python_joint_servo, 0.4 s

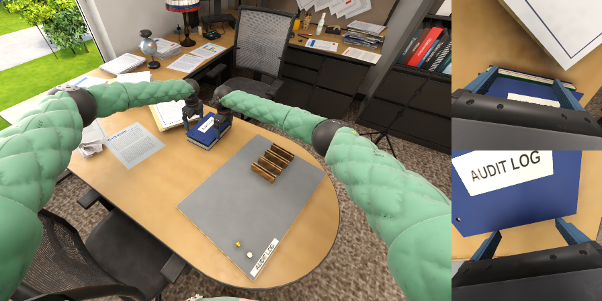R joints 66 10 -81 58 -113 82 -12, 934 37 53, -1 -1 -100, 86 -51 0, 110. L joints 78 24 -103 57 88 -68 -86, 985 200 57, 1 1 -100, 86 -51 0, 110. Torso joints 761. Base. Head 2 48. Camera 148 5 782, 66 2 -75, 3 -100 0
right.servo_j([1.153, 0.174, -1.411, 1.005, -1.973, 1.423, -0.205])
right.gripper.move(0.110)
left.servo_j([1.354, 0.419, -1.795, 1.000, 1.541, -1.190, -1.493])
left.gripper.move(0.110)
torso.move(0.761)
base.move(0.000, 0.000, 0.000)
head.move(0.032, 0.836)

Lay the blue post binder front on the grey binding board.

right.servo_j([1.155, 0.190, -1.405, 1.041, -1.973, 1.422, -0.177])
left.servo_j([1.360, 0.428, -1.789, 1.035, 1.547, -1.199, -1.485])
head.move(0.032, 0.834)
